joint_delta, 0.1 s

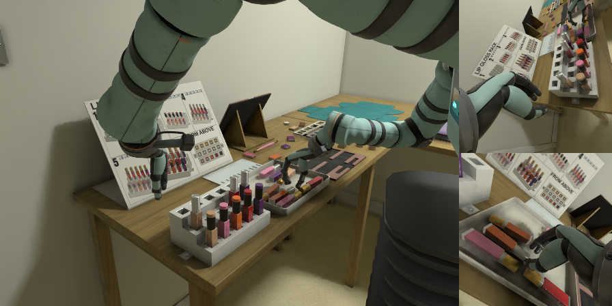R joints 11 39 -32 126 35 -98 101, 405 -204 34, 6 16 -98, 94 -34 0, 21, tips 13 22 105, 18 56 105, 3 57 105. L joints 113 54 -135 83 -9 32 93, 567 194 173, 0 0 -100, -46 89 0, 21, tips 13 -22 104, 18 -56 105, 4 -56 105. Torso joints 264. Base. Camera 224 652 466, 37 -85 -37, -92 -40 0

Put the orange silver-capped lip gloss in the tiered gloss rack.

R499500499498496503499501t500500500i499500500m500500500 L500500500500500500500501t500500500i500500500m500500500
